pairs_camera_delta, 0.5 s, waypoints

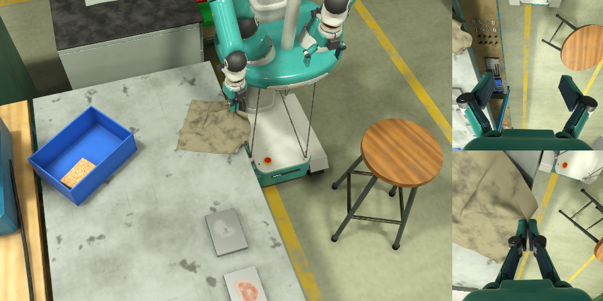R 28 -158 1677, -1 55 83, 84 -45 31, 2. L 306 -287 1484, -1 56 83, 96 -24 17, 96. Camera 2222, 1 -56 -83

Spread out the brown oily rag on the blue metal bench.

R: position x=+22 y=-7 z=+5 rotation rx=+0.1 ry=+3.6 rz=+4.8 grip=-2 | L: position x=+0 y=+0 z=+0
